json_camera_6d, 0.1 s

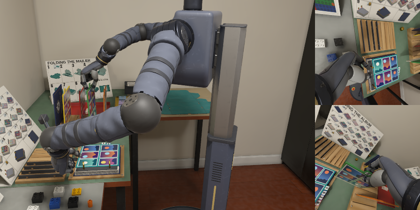R -312 -74 1225, -2 94 34, -100 -2 -1, 0, tips 15 38 124, 24 53 126, 6 54 125, -10 42 56, -22 41 51. L -295 191 964, 45 17 88, 70 -68 -23, 0, tips 15 -36 124, 16 -58 125, 7 -44 73, -10 -40 66, -21 -39 60. Base. Camera 631, 2 -94 -35
{"right": {"position": [-0.312, -0.074, 1.225], "rotation": [0.002, 0.344, -0.939, -1.000, -0.020, -0.010], "gripper": 0.000, "thumb": [0.015, 0.038, 0.124], "index": [0.024, 0.053, 0.126], "middle": [0.006, 0.054, 0.125], "ring": [-0.010, 0.042, 0.056], "little": [-0.022, 0.041, 0.051]}, "left": {"position": [-0.295, 0.191, 0.964], "rotation": [-0.560, -0.713, 0.422, 0.696, -0.681, -0.227], "gripper": 0.000, "thumb": [0.015, -0.036, 0.124], "index": [0.016, -0.058, 0.125], "middle": [0.007, -0.044, 0.073], "ring": [-0.010, -0.040, 0.066], "little": [-0.021, -0.039, 0.060]}, "base": [0.000, 0.000, 0.000]}

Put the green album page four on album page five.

{"right": {"position": [-0.305, -0.063, 1.202], "rotation": [-0.207, 0.304, -0.930, -0.976, 0.000, 0.217], "gripper": 0.000, "thumb": [0.016, 0.053, 0.119], "index": [0.022, 0.044, 0.122], "middle": [0.006, 0.048, 0.122], "ring": [-0.011, 0.042, 0.057], "little": [-0.021, 0.041, 0.051]}, "left": {"position": [-0.311, 0.186, 0.960], "rotation": [-0.316, -0.806, 0.500, 0.793, -0.514, -0.327], "gripper": 0.001, "thumb": [0.015, -0.036, 0.124], "index": [0.016, -0.058, 0.125], "middle": [0.007, -0.044, 0.074], "ring": [-0.010, -0.041, 0.066], "little": [-0.021, -0.039, 0.060]}, "base": [0.000, 0.000, 0.000]}
